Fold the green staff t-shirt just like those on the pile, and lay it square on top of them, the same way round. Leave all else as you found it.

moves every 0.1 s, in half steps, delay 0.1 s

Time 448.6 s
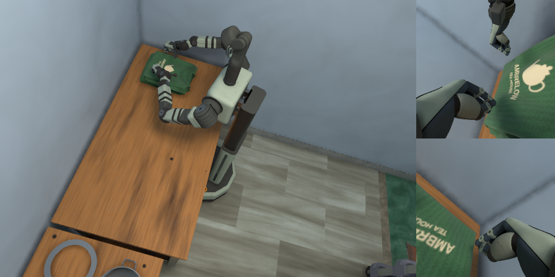C561 R493894632478596516421473556000t511539601i520539605m502542606r490542602e595837605 L478894582483593531545536418000t512457601i521459604m503459605r489458602e501858472

R444518516507500509500 L447520519502494501500t496505502e507480539
R450518514507500509500 L450518517503494502500e509480540
R456518511507500509500 L457516514t496504501e511478539
R460514509505500508500 L463514511502496501500
R466510506504500505500 L469512509502496501500
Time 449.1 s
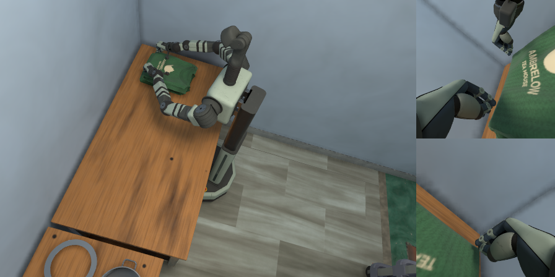C561 R479899637471593521424464554000t511539601i520539605m502542606r490542602e581843600 L465899588481593532549537421000t512457601i521459604m503459605r489458602e503853482

R482506503 L481506505t496505501i501499501
R496502500502500501500
hold
hold
hold
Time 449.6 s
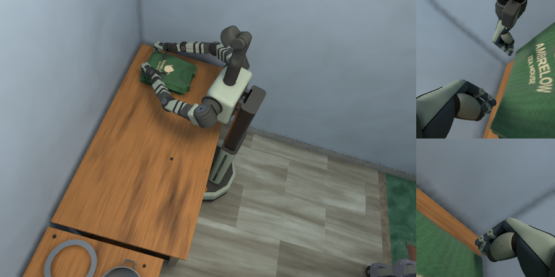C561 R475901638469593522424462553000t511539601i520540605m502542606r490542602e576844597 L461901589480593532550538422000t512458601i522459605m503460605r489458602e504850486

Li500499500
L501498494
hold
R502496497
L503498495
hold
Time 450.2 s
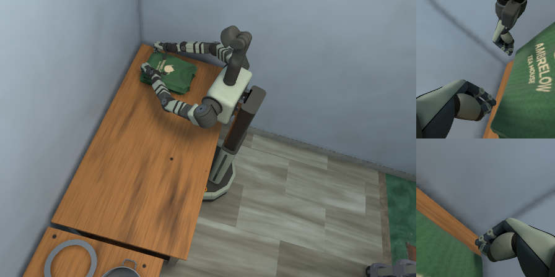C561 R475901638470593522424462553000t511539601i520540605m502542606r490542602e576844597 L461901589480593532550538422000t512458601i522459605m503460605r489458602e504850486

hold
R502500497 L502500497
R505504496 L505502496
R506506494 L508506495
R508508495 L509508493
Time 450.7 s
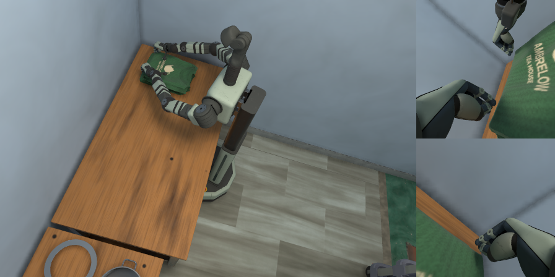C561 R475901638470593522424462554000t511539601i520540605m502542606r490542602e576844597 L462901589480593532550538422000t512458601i522459605m503460605r489458602e504850486

R508508495 L508508495
R508508495 L508506495
R506508494i500502501 L508506495
R505508496 L505508496
R503508495t499501500i499500500m500499499r500497500 L505508496t498495500i499506498m500503499r500504500
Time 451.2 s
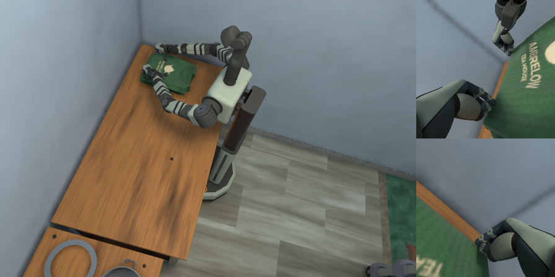C561 R477904637470593522424462554000t511539601i520541605m502542606r490542602e577845597 L463904588480593532550538422000t512458601i522459605m503460605r489458602e505851486

R503508495t501514495i498492497m501496497r500496500 L507508497t500480491i497514493m501508496
R503510495t504528486i497483492m502491495 L505510496t504468480i495520489m502512493
R502508497t506535477i496479488m502488493 L502508497t506468477i497521487
R502508497i497481488 L500508496i500520487
R502510497i499480487 L501508494
